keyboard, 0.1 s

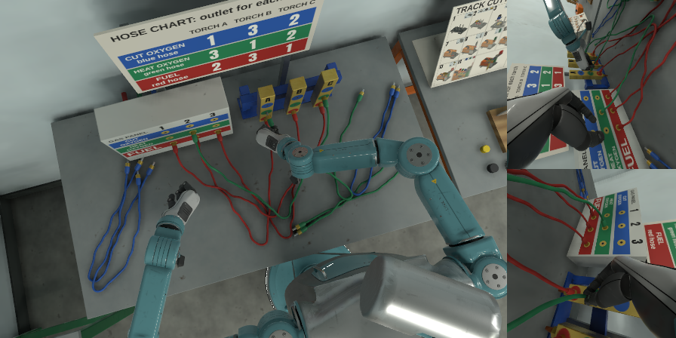R 64 1131 341, 18 78 60, -96 0 29, 0, tips 9 42 125, 17 51 126, 6 45 63. L -201 1018 130, -45 77 46, -72 0 -69, 10, tips 15 -29 124, 15 -64 126, 7 -43 74. Base. Camera 1274, 0 98 19, 100 0 0

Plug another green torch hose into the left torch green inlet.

R> d1 s1
